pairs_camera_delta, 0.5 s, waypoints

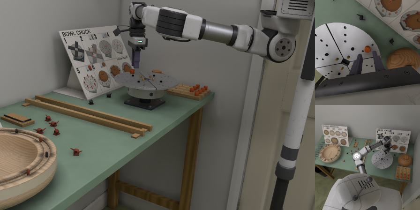R -95 -174 1491, -7 94 32, -31 -33 89, 30. Base. Camera 468, 8 -94 -32

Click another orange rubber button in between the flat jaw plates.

position x=+189 y=+1 z=+29 rotation rx=+0.3 ry=+0.1 rz=-0.4 | base forward=+0 left=+0 turn_left=+0.0
